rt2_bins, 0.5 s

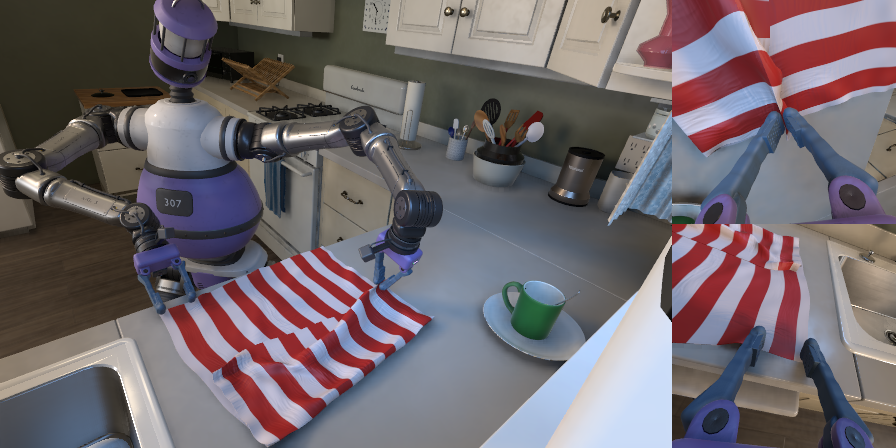R 550 210 934, 60 65 -47, 73 -68 0, 45. L 437 633 972, -18 -18 -97, -58 -78 26, 2. Camera 1100 587 1471, -87 -9 -49, -14 99 7

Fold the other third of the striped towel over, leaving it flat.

0 128 128 128 128 128 128 139 143 144 103 158 97 125 255
